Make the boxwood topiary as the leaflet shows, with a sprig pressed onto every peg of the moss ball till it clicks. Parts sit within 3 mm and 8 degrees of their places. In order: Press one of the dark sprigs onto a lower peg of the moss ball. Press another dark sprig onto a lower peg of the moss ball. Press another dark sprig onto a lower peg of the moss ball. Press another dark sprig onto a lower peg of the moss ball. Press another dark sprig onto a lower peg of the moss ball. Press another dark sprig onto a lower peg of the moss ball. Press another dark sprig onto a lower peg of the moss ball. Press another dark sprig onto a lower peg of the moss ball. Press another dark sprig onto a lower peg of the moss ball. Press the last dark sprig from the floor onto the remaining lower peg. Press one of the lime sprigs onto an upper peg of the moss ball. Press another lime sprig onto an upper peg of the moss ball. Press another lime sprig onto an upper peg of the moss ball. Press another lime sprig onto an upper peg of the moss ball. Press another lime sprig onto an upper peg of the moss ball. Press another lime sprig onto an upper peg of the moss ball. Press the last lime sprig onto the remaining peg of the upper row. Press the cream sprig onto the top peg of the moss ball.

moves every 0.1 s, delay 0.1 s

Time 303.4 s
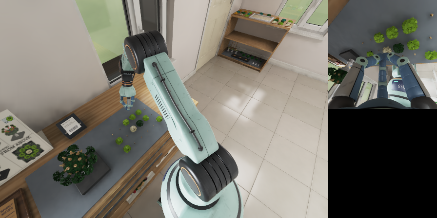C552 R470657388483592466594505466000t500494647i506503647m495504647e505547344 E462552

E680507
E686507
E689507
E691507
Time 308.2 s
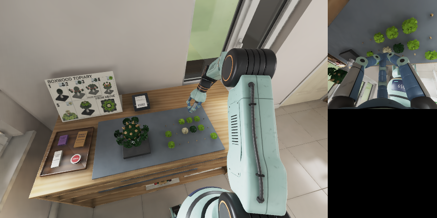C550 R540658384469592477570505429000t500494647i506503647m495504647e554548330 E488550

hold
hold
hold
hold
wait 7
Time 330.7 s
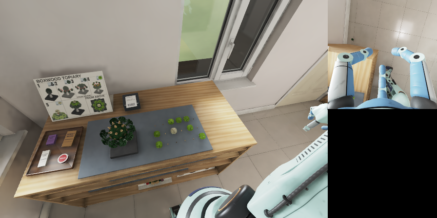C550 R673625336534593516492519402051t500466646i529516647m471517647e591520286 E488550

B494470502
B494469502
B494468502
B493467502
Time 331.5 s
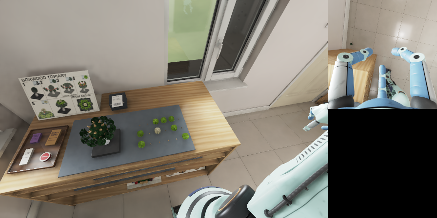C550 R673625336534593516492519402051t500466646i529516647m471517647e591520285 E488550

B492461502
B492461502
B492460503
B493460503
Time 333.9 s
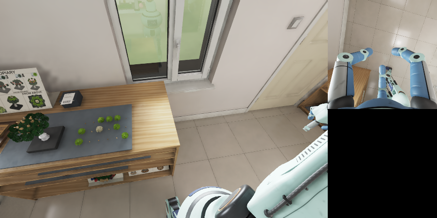C550 R673625336534593516492519402051t500466646i529516647m471517647e591520285 E488550

B495474502
B495476501
B496477501
B496480501
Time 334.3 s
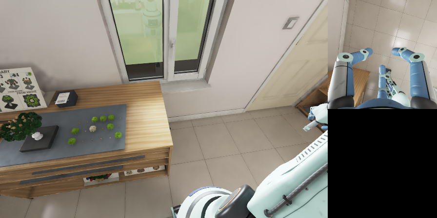C550 R673625336534593516492519402051t500466646i529516647m471517647e591520286 E488550

B496481501
B497484501
B498486501
B498487501
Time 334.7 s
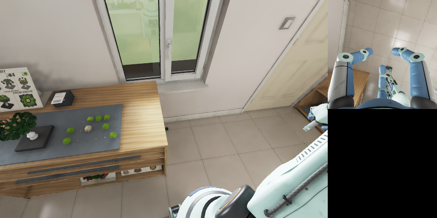C550 R673625336534593516492519402051t500466646i529516647m471517647e591520286 E488550

B498489501
B498491501
B498494500
B499496500
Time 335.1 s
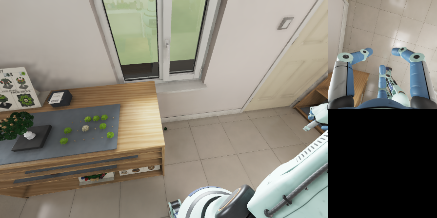C550 R673625336534593516492519402051t500466646i529516647m471517647e591520285 E488550

B500498500
B500498500
B500498500
B501496501
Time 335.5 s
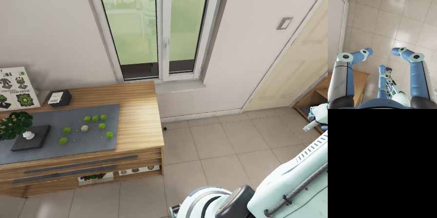C550 R673625336534593516492519402051t500466646i529516647m471517647e591520285 E488550

B502494501
B503491502
B504489502
B505487502
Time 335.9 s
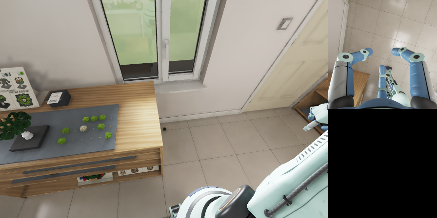C550 R673625336535593516492519402051t500466646i529516647m471517647e591520286 E488550

B505485503
B506483503
B506481503
B507479504
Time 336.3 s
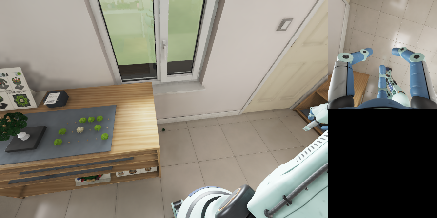C550 R673625336535593516492519402051t500466646i529516647m471517647e591520286 E488550

B508478505
B509476505
B509473505
B509472505
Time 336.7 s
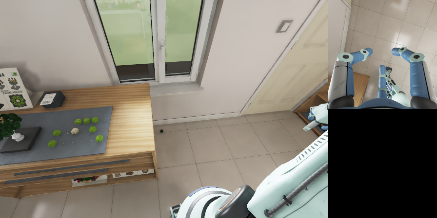C550 R673625336535593516492519402051t500466646i529516647m471517647e591520285 E488550

B510470505
B511469505
B511468506
B511467506
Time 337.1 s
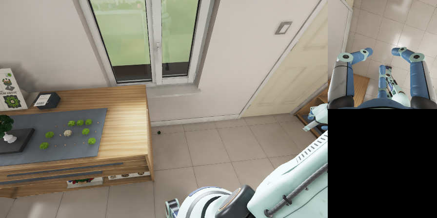C550 R673625336534593516492519402051t500466646i529516647m471517647e591520285 E488550

B512465506
B513464507
B513463507
B513462507
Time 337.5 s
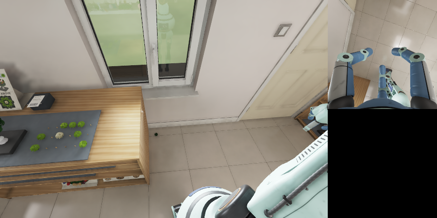C550 R673625336534593516492519402051t500466646i529516647m471517647e591520285 E488550

B513461507
B513461507
B514460507
B514460508
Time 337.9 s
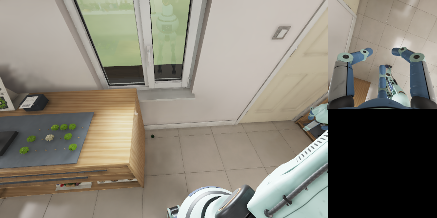C550 R673625336535593516492519402051t500466646i529516647m471517647e591520286 E488550

B514460508
B514460507
B514459507
B514459508
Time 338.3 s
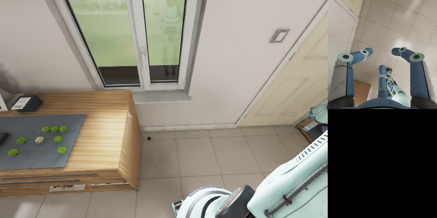C550 R673625336535593516492519402051t500466646i529516647m471517647e591520286 E488550

B514460508
B514460507
B514461507
B513461507
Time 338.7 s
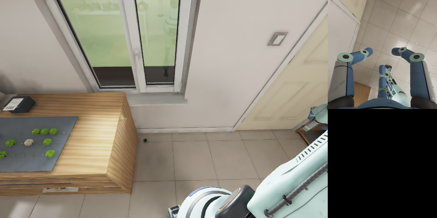C550 R673625336534593516492519402051t500466646i529516647m471517647e591520285 E488550

B513461507
B513463507
B513463507
B513464507
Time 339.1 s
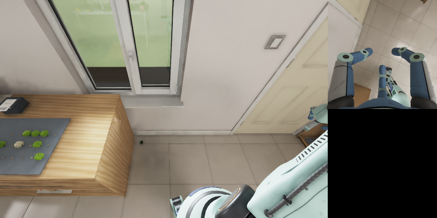C550 R673625336535593516492519402051t500466646i529516647m471517647e591520286 E488550

B512465506
B511466506
B511468506
B511469506
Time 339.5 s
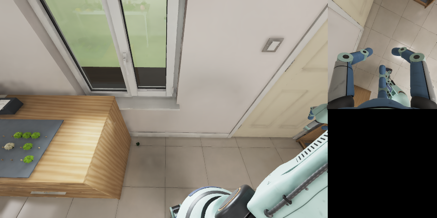C550 R673625336534593516492519402051t500466646i529516647m471517647e591520286 E488550

B510470506
B510472505
B509474505
B508476504
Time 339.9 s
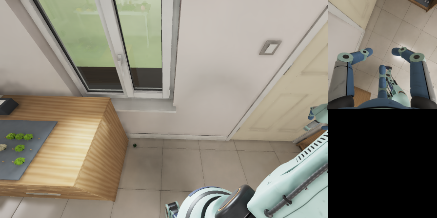C550 R673625336534593516492519402051t500466646i529516647m471517647e591520285 E488550

B507478504
B507480504
B507481504
B506483503
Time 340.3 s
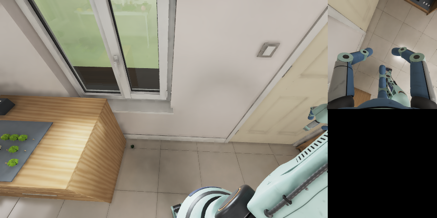C550 R673625336534593516492519402051t500466646i529516647m471517647e591520286 E488550

B505485502
B504487502
B504489502
B503492502
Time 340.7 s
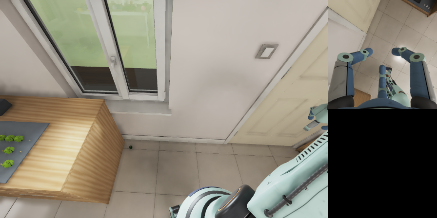C550 R673625336534593516492519402051t500466646i529516647m471517647e591520286 E488550

B502494501
B501496501
hold
hold
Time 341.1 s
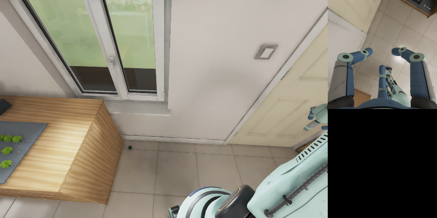C550 R673625336534593516492519402051t500466646i529516647m471517647e591520285 E488550

hold
hold
R500503499
R501508498e499507501
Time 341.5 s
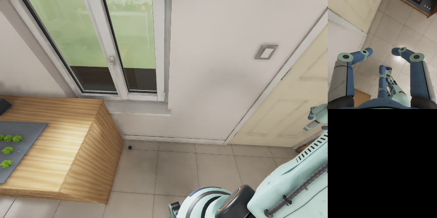C550 R673626336534593516492519402051t500466646i529516647m471517647e591520285 E488550

R501512498499500500500e498513501
R500516497e497519501
R500516499e496521500
R499521501e497525500
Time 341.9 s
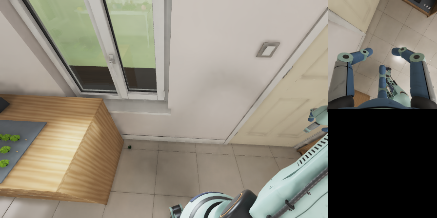C550 R674627334535593514492518402051t500466646i529516647m471517647e591522286 E488550

R500524502e498526501
R500525501e499526501
R500521501e498523500
R499519502e498522500
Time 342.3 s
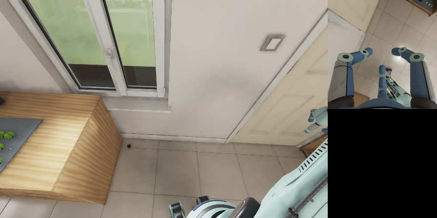C550 R674627334535593515492518402051t500466646i529516647m471517647e590523285 E488550

R500518501e498521500
R500521500e499522500
R500519500e498520499
R500519501e499520500
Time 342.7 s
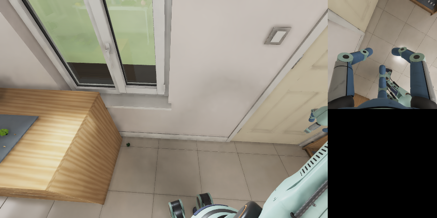C550 R674626334535593515492519402051t500466646i529516647m471517647e589523285 E488550

R500519501e499520500
R500521501e499520500
R500521500e499520501
R500519500e499519500
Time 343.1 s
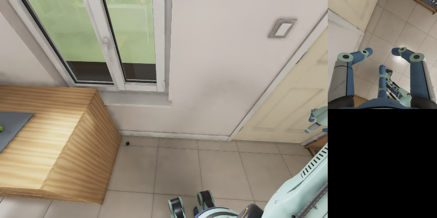C550 R674627333534593515492519402051t500466646i529516647m471517647e589524285 E488550

R500520501e499520501
R500521501e499521501
R500522500e499521502
R500521500e499520502
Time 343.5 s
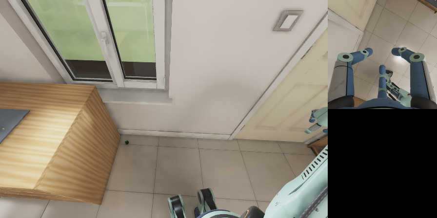C550 R674627332535593515492519402051t500466646i529516647m471517647e589524284 E488550

R500521500e499520502
R500520500e498520502
R500521501e498521503
R500520501e498520503
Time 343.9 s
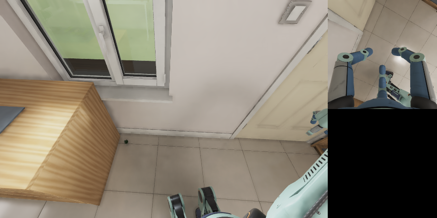C550 R674627331535593515492519402051t500466646i529516647m471517647e589524283 E488550

R500520501e498520503
R499519500e497520503
R499519500e496520503
R500520500e497521503
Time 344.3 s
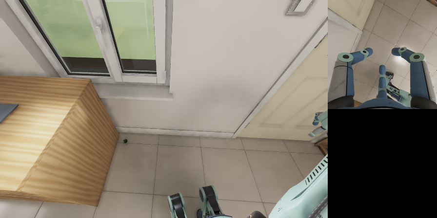C550 R675626328535593515492519402051t500466646i529516647m471517647e589523282 E488550

R501521500e498521504
R500520500e498520504
R500519500501500500500e497519503
R500518500e497519503
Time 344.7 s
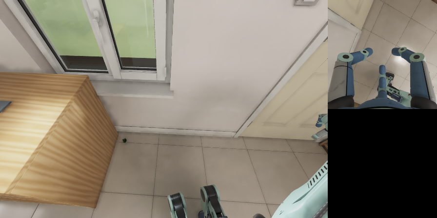C550 R676625325535593515492519402051t500466646i529516647m471517647e588523280 E488550

R500518500e498519503
R500518500e498518503
R500514499e498515501
R500510499e499510501
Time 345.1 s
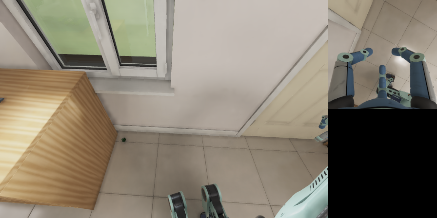C550 R676624322535593516492519402051t500466646i529516647m471517647e588522279 E488550

R500507500e501506501
R500504500
hold
hold
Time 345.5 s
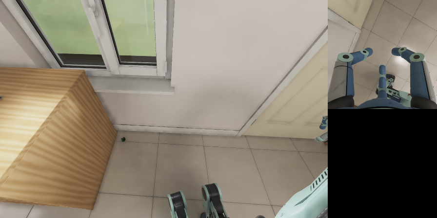C550 R676625322535593516492519402051t500466646i529516647m471517647e588522279 E488550

hold
hold
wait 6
R499505503499499500500
R497514510498495500500
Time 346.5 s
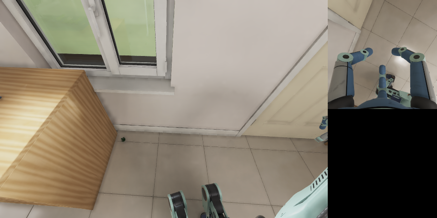C550 R676625322535593516492519402051t500466646i529516647m471517647e588522280 E488550

R494526519497491499500
R488538527496487499500
R482551535495483498500
R474563541494478498500
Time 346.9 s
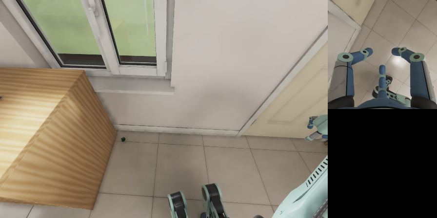C550 R672638331533593516508514401051t500466646i529516647m471517647e592530288 E488550

R463573545493474498500
R452582547493471497500
R440589546493468497500
R427596542494464497500
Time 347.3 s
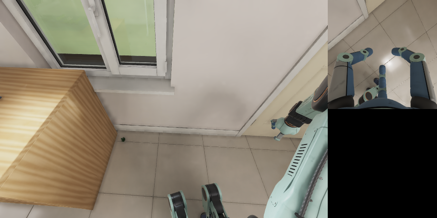C550 R655671351530594518546502411051t500466646i529516647m471517647e592550305 E488550

R416598534494462497500
R405600525494461497500
R396599515496460497500
R393593502497460497500
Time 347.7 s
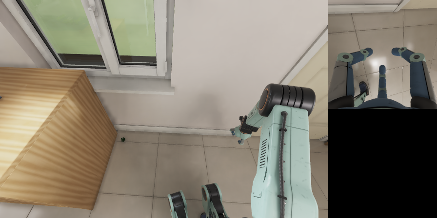C550 R618713363522595523586492450051t500466646i529516647m471517647e580579322 E488550

R389589490497460498500
R393581476498462498500
R401571466500463499500
R414560460500467500500
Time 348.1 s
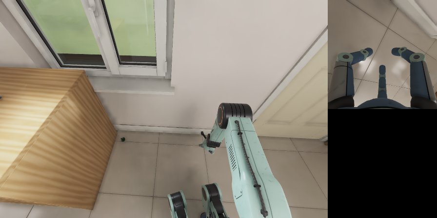C550 R573749357511595528599487505051t500466646i529516647m471517647e556607327 E488550

R423553455500470501500
R436543456501474501500
R450532461501478501500
R461525466501482501500
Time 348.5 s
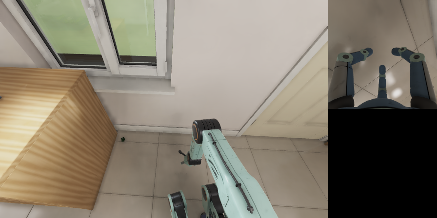C550 R541771339499595530588487545051t500466646i529516647m471517647e538626322 E488550

R474516476501488501500
R486509486500494501500
R495503494
hold
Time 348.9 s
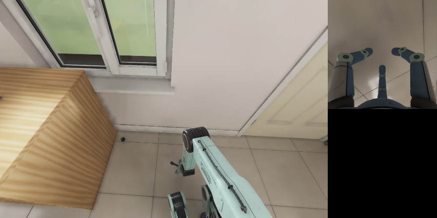C550 R532777330494595530581487558051t500466646i529516647m471517647e534631319 E488550

hold
hold
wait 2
R500499501
R500498502
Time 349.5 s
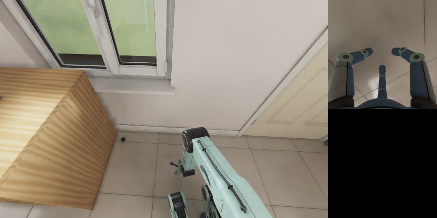C550 R532776330494595530581487558051t500466646i529516647m471517647e534630319 E488550

R500499501
R500500500500499500500
hold
hold
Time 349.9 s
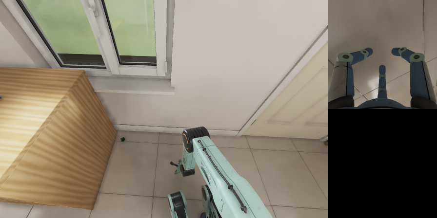C550 R532776331493595530580487558051t500466646i529516647m471517647e534630319 E488550

hold
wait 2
B501500501
B502500502
B503501502
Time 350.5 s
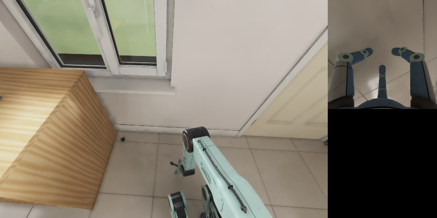C550 R532776331493595530580487558051t500466646i529516647m471517647e534630319 E488550

B503501502
B503501503
B504501503
B505502503
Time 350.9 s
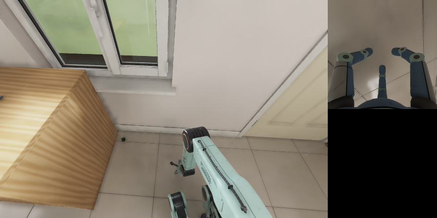C550 R531776331493595530580487558051t500466646i529516647m471517647e534630320 E488550

B506502504
B506502505
B507502505
B507502505
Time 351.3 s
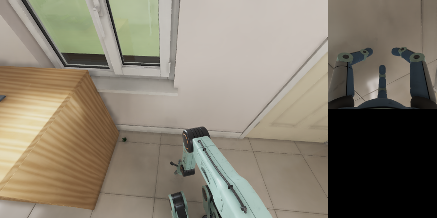C550 R532776331493595530580487558051t500466646i529516647m471517647e534630320 E488550

B507502506
B508502507
B509503507
B510503507
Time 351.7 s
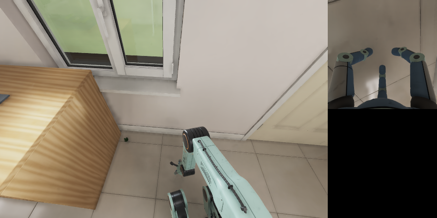C550 R532776331493595530580487558051t500466646i529516647m471517647e533630320 E488550

B510503508
B510503508
B511503508
B512503508
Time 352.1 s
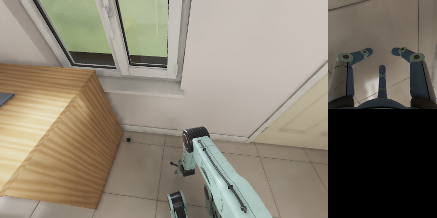C550 R532776331493595530580487558051t500466646i529516647m471517647e533630320 E488550

B512504509
B512504510
B512504510
B513504510
